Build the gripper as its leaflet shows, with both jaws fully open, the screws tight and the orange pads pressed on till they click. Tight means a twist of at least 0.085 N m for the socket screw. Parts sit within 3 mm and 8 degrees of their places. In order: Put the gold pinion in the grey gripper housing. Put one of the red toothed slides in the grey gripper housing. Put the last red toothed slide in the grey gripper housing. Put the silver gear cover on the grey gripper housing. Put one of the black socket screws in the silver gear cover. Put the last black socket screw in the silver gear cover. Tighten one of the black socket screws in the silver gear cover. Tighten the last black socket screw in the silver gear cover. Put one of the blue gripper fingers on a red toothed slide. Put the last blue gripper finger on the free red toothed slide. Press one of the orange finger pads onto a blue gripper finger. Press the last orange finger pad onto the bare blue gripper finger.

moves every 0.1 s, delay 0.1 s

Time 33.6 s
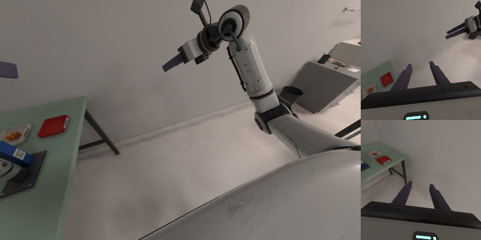C548 R489555376436559549560500580060e575571316 L419525302513559580599500484061e370539216 E477548

hold
E510500
E530500
E559500
E589500
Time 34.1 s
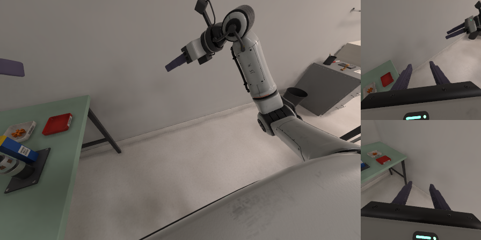C548 R496555376438559551564500577060e578571312 L422525306516559579598500480061e370540222 E479548

E616500
E638500
E653500
E661500
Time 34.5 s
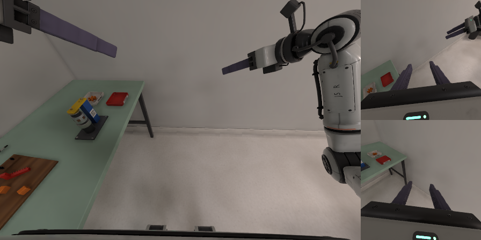C548 R561555363467559574591500541060e607571269 L464525332550559564579500439061e380540280 E506548

E662500
E655500
E640500
E618500
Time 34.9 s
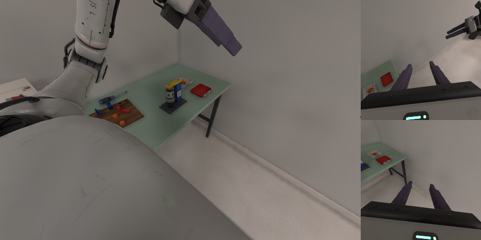C548 R633555291523559577596500472060e607571190 L539525331579559516520500402061e441540346 E546548

E591500
E560500
hold
hold
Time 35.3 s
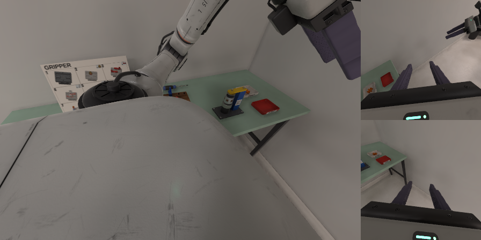C548 R646555228554559560574500433060e579571148 L579525304578559480476500403061e498540360 E572548

hold
hold
hold
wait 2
L494501514500494500500
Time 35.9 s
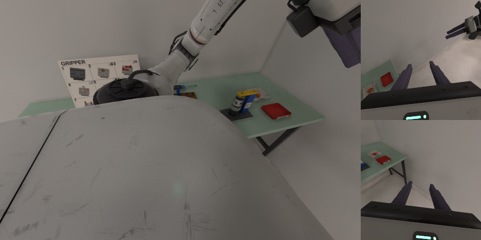C548 R646555221557559557571500430060e575571144 L583525300577559477471500404061e504540360 E575548

L488502529499488500500
L483503538499484501500
L482504541499482501500
L482504542499482501500
